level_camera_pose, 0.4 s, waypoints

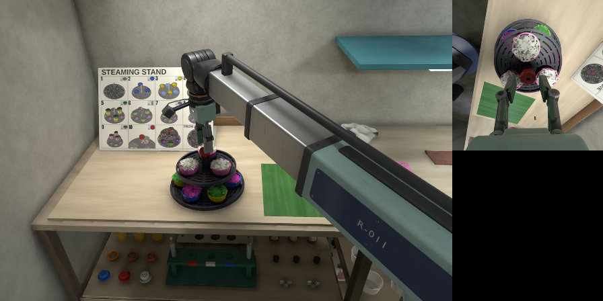R -73 486 785, 0 100 0, -42 0 91, 44. Base. Camera 1456, -1 55 84, 100 3 0
R482622446500600500458500591044 B500500500

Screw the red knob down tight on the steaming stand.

R483606443
